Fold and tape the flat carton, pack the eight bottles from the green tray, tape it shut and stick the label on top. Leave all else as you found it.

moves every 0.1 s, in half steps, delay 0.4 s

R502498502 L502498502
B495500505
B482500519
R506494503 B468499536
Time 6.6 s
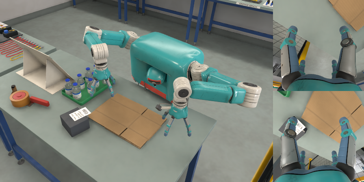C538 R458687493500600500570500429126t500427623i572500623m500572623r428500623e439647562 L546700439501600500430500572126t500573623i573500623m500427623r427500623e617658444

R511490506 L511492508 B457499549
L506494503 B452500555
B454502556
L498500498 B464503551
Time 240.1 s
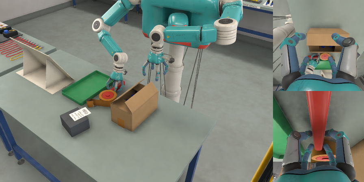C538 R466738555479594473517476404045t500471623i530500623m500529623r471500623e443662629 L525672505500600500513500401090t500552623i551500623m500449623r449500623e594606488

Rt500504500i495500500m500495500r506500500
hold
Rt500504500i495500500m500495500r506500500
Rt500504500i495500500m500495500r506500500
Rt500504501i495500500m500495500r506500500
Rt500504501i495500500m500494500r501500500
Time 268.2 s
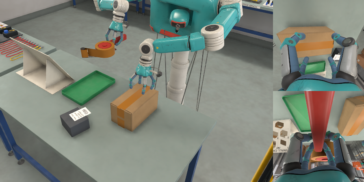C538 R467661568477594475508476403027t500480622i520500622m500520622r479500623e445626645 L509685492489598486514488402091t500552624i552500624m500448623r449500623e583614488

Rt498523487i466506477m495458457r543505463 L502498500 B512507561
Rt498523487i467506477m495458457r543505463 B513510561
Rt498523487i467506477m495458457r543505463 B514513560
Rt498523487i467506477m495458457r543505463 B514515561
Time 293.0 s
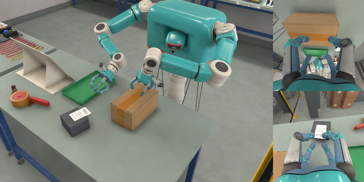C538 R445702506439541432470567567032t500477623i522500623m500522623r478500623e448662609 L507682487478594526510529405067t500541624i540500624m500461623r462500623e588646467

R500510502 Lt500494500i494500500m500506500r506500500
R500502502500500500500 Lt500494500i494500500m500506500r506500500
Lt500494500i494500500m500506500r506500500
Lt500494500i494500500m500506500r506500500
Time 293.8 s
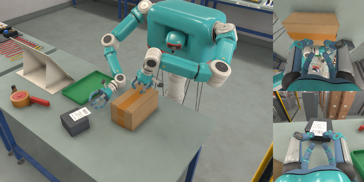C538 R441721502433524430461568561034t500476623i523500623m500524623r476500623e460678603 L506682487478594527510529405039t500527624i527500624m500474624r475500624e588646467

Lt500494499i493500499m500506499r506500499
Lt500494499i493500499m500506499r506500499
Lt500495500i494500500m500506500r506500500
Lt500496500i495500500m500505500r505500500
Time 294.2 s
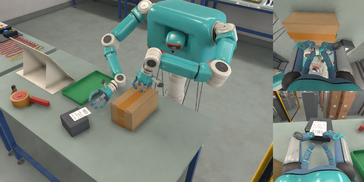C538 R441721502433524430461568561034t500476623i523500623m500524623r476500623e460678603 L506682487478594527510529405025t500519624i520500624m500481624r481500624e588646467

Lt500496500i495500500m500505500r505500500
Lt500495500i494500500m500506500r506500500
Lt500495500i494500500m500506500r506500500
Lt500495500i494500499m500506499r506500499
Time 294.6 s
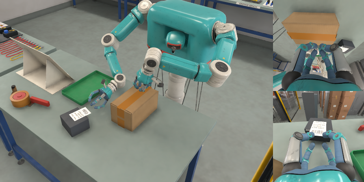C538 R441721502433524430461568561034t500476623i523500623m500524623r476500623e460678603 L506682487478594527510529405012t500512623i513500624m500487623r488500623e588646467

R497504495500502500500 Lr504500499
R486514482500504500500 Lt500495497i491500495m500509495r509500495
R480516473500504500500 Lt500494497m500509496
R477510475500504500500 Li491500496m500509496
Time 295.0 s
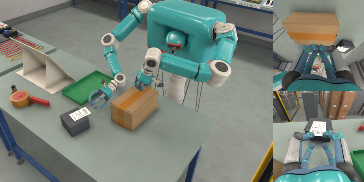C538 R441721502433524430461568561034t500476623i523500623m500524623r476500623e460678603 L506682487478594526510529405004t500508624i508500624m500491624r492500624e588646467

R477504477 Lr509500496
R477498477
R482496483
R491496493
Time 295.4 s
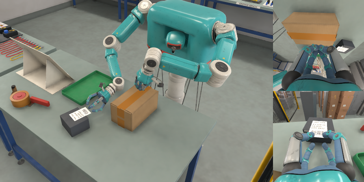C538 R438724499431524432462568562034t500476623i523500623m500524623r476500623e463678599 L506682487478594526510529405001t500507624i507500624m500493624r493500624e588646467

Lt500495497
hold
Lm500508496
Rt500504500i495500500m500495500r505500500 Lr508500495
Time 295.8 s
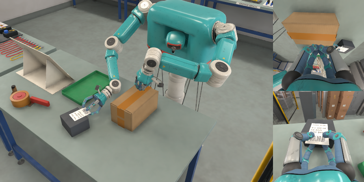C538 R433725494430524432463568563034t500476623i523500623m500524623r476500623e466678594 L506682487478594527510529405001t500507624i507500625m500493625r493500625e588646467

hold
Rt500505500i495500500m500495500r505500500
Rt500504500i495500500m500495500r505500500 Li492500496r508500496
Rt500504500i495500500m500495500r505500500
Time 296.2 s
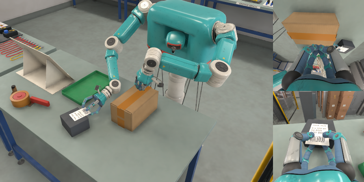C538 R433725494430524432463568563034t500476623i523500623m500524623r476500623e466678594 L506682487478594526510529405001t500507624i507500625m500493625r493500625e588646467

Rt500504500i495500500m500495500r505500500 Lt500496497m500507496
Rt500504500i495500500m500495500r506500500 Li493500496
Rt500504500i495500500m500495500r506500500 Lr508500496
Rt500505500i494500500m500495500r506500500 Lm500507496
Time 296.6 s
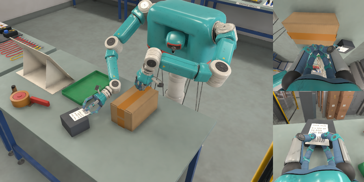C538 R433725494430524432463568563022t500482623i517500623m500518623r482500623e466678594 L506682487478594527510529405001t500507624i507500625m500493625r493500624e588646467

Rt500505500i494500500m500494500r506500500 Li493500496
Rt500505500i494500499m500494499r506500499
Rt500505500i494500499m500494499r506500499 Lr507500496
Rt500501500i497500499m500496499r503500499
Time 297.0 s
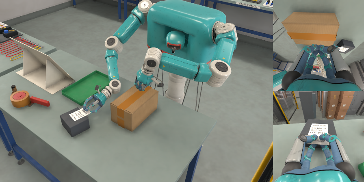C538 R433725494430524432463568563011t500487623i512500624m500512623r489500624e466678594 L506682487478594527510529405001t500507623i507500624m500493624r493500624e588646467

Rt500513491i479500486m500480487r521500486
Rt500524480i465500468m500466469r535500468
Rt500524480i464500466m500466467r536500466
R509496507t500520484i468500471m500469472r532500471
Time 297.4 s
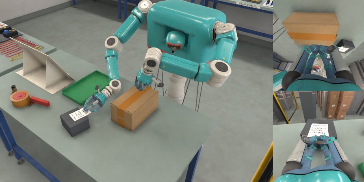C538 R433725494430524432463568563003t500492624i508500624m500508624r492500625e466678594 L506682487478594526510529405001t500507623i507500624m500493624r493500624e588646467

R520492519t500522482i465500466m500466468r535500466 Lm500506496
R528486528t500525479i463500461m500464462r537500461 Li494500496
R526484528t500520484i468500470m500469471r532500470
R523468521500500498500t500519486i469500472m500470473r531500472
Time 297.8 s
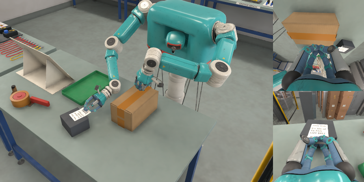C538 R433725494430524432463568563000t500494621i506500623m500506622r495500623e466678594 L506682487478594527510529405001t500507623i507500624m500493624r493500624e588646467

R516438516503500496500 Lt500496498
R512410512505500497500
R511392510505500495500
R515388510507500493500
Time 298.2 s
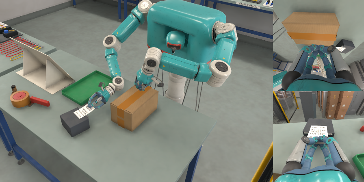C538 R438722499431525432463568563000t500494621i506500623m500506622r495500623e463678599 L506682488478594527510529405002t500507623i507500624m500493623r493500624e588646467

R527396512507498493500t500522482i466500467m500466467r535500466 Lt500497498r506500497
R547420513505496495500t500519485i469500472m500469472r532500471
R573446514502494498500t500519486
R597474516502490500500 Lm500506497
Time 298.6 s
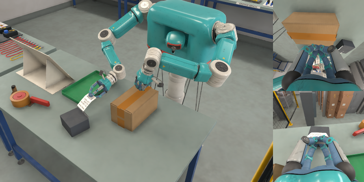C538 R441703501432529433466568565000t500494621i506500623m500506622r495500623e455670603 L506682487478594527510529405002t500507623i507500623m500493623r493500624e588646467

R617492516500488500500t500520485i467500470m500468470r533500469 Lr506500496
R624500520500486500500i468500471m500468471r532500470
R628504520500486500500t500519486i469500472m500469472r532500471
R624504520500486500500 Lr506500497
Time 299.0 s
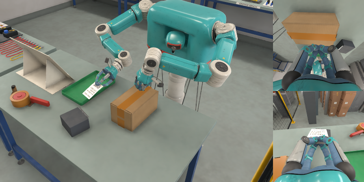C538 R451689504435534432466567566000t500494621i506500623m500506622r495500623e451662603 L506682487478594527510529405002t500508623i507500623m500493623r493500624e588646467

R619502519500488500500
R591500515500490500500 Lt500497498i494500497m500505497
R551500507e524518487 Lr506500497
R520498503500498500500
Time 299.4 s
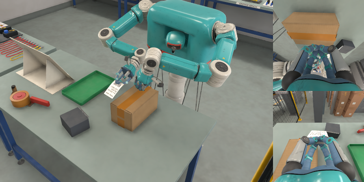C538 R481689508443534425458566562000t500494621i506500623m500506622r495500623e456666597 L506682487478594527510529405002t500508623i507500623m500493623r493500623e588646467

hold
L502498502
hold
hold
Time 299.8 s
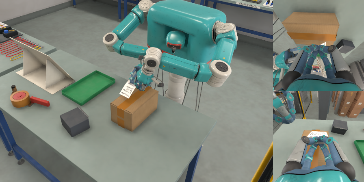C538 R497690510448534422455566560000t500494621i506500623m500506622r495500623e463671591 L506682487478594526510529405002t500508623i507500623m500492623r493500624e588646467

R503506505500500498500 L490510513496500497500
R505514505502500498500 L479524523495500495500
R505518505504500499500 L474528529493502495500
R505518505505500497500 L474528529493502495500
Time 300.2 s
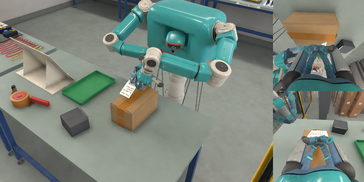C538 R497689510448534422454566559000t500494621i506500623m500506622r495500623e464671591 L506682488478594527510529405002t500508623i507500623m500492623r493500624e588646467

R505518505505500497500 L474528529494500497500
R505516505505500497500 L474528527494500497500
R505518505507500495500 L474528527
R503520506509500495500t500518487i469500473m500469471 L472530524
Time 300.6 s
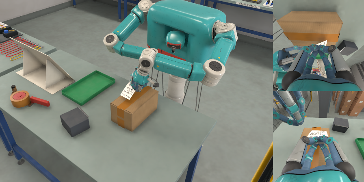C538 R498693511448537423455566561000t500494621i506500623m500506622r495500623e464672591 L502687492481596523510525404002t500508623i507500623m500492623r493500624e583647469

R503520506509500495500 L472530524
R503518505507500495500 L477530521
R504510503505500497500 L486536514
L495542505
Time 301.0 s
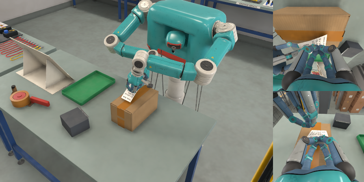C538 R498698512450542424458564564000t500494621i506500623m500506622r495500623e465674592 L496694498483597520510522403002t500508623i507500623m500492623r493500624e576649474

L500540502i495500497
L502534502
L502526502
L502518500r505500497
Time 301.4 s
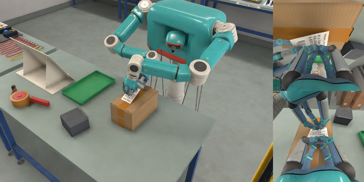C538 R499701512451546426460563567000t500494621i506500623m500506622r495500623e465675593 L491701501483597520510522403002t500508623i507500623m500492623r493500624e571653478

L502514500t500501501i500500501m500501500r501500500
Rt500521484i466500468m500465465r535500465 Lt500499501i498500501m500502500r502500500
Rt500523481i463500462m500463459r537500459 Lm500503500
Rt500526478i461500457m500461454r539500454 Lt500498501m500504499r504500499
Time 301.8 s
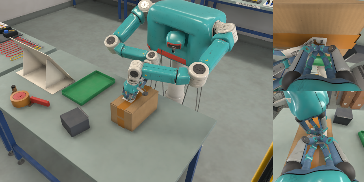C538 R499701512451547427460562567000t500494621i506500623m500506622r495500623e466675593 L491709501483596520510522403001t500507622i507500623m500492623r493500624e571657480

Rt500520485i467500470m500467468r534500468 Lt500497499i496500498m500506497r506500497
R502496502t500507496i487500492m500486492r514500492 L502514500t500486490i477500484m500525482r525500482
Rt500499500i501500500m500501500r499500500 L502512502t500475479i464500465m500538463r538500463
R504498503t500498500i502500500m500502500r498500500 L502510502t500470473i460500454m500541453r542500452
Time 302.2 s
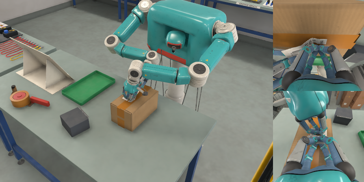C538 R499701512451547427460562567000t500494621i506500623m500506622r495500622e466675593 L491709501482596520510522403002t500507623i506500623m500491625r492500625e572657480

R503498505t500497499i503500499m500503499r497500499 Lt500471474i461500455m500540454
Rt500497499i503500499m500503499r496500499 Li461500456m500540455r541500454
R502498502t500490500i509500500m500508500r489500500
R505496507t500491501m500509500r487500500
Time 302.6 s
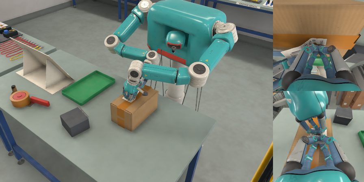C538 R499701513451547427460563567002t500492622i507500623m500508623r494500623e465675593 L491709501483597520510522403000t500505622i505500622m500494623r495500623e572657480

R509494511t500495502m500509501r487500501
R512492516t500499501m500504500r492500500
R517490521m500500501
R524484530m500499500
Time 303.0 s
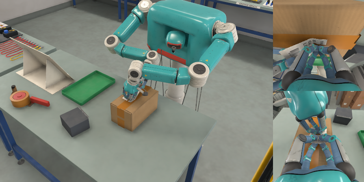C538 R499701513451547427460562567015t500485622i513500623m500513622r488500622e466675593 L491709501483596520510522403000t500505621i505500622m500495623r495500623e572657480

R528480534r504500498
R519484525r505500498
R508492513r505500499 L502506500
Rr505500499
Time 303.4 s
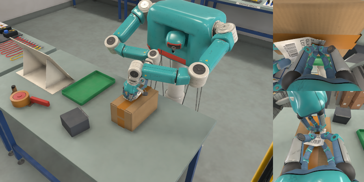C538 R501701516450546427460562567023t500482623i517500623m500519623r475500624e466676593 L491709501483596520510522403000t500505621i505500622m500495623r495500623e572657480

R500498500r504500500
Rr504500500
hold
hold
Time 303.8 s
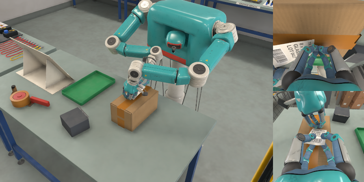C538 R505698521451546426459563567022t500482623i517500623m500518623r479500623e466676593 L491709501482596520510522403000t500505621i505500622m500495623r495500623e572657480

hold
hold
Rr499500501
hold
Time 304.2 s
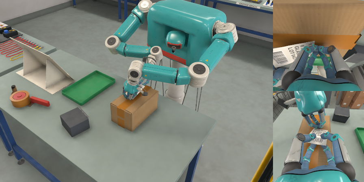C538 R505698521451547426459563567022t500482623i517500623m500518623r484500622e466676593 L491709501483596520510522403000t500505621i505500622m500495623r495500623e571657480

Rr499500501
hold
Rr499500500
hold
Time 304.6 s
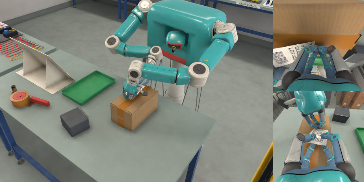C538 R505698521451547426459563567022t500482623i517500623m500518623r484500623e466676593 L491709501483596520510522403000t500505621i505500622m500495623r495500623e571657480

R500498498 L502496500t500474478i463500462m500537461r538500460
R502496498500498500500 L502480500t500488490i479500482m500522481r522500480
R501494494502494498500 L500470502493500493500t500506500i503500498m500498497r497500497
R493494489502492498500 L499474506480500483500t500512502i513500501m500488501r487500500
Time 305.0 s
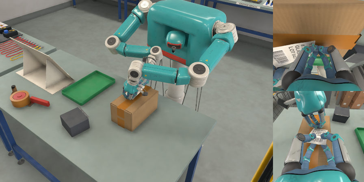C538 R505698521451547426459563567022t500482623i517500623m500518623r483500623e466676593 L491709501483596520510522403000t500505621i505500622m500495623r495500623e571657480

R486494486502492498500 L497486510473500478500t500511502m500489501
R484498484504494499500 L497492508475500478500
R486506484502496498500 L499494506482500485500r496500501
R493514489 L503498505
